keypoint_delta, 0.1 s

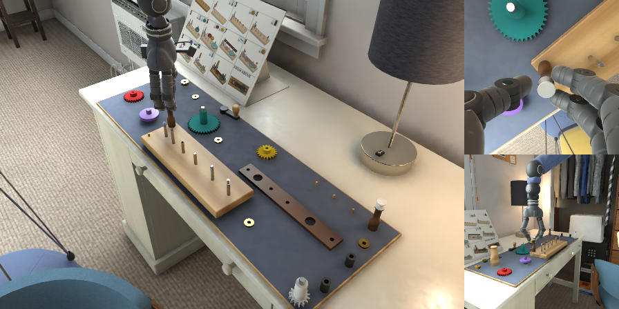R -174 578 880, 0 100 0, -9 0 -100, 20, tips 0 -22 177, 15 20 178, -15 21 178. Base. Camera 701, -1 66 75, 100 1 0

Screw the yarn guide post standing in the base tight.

R499500498484501503515501498t500499500i500500500m500500500 B500500500
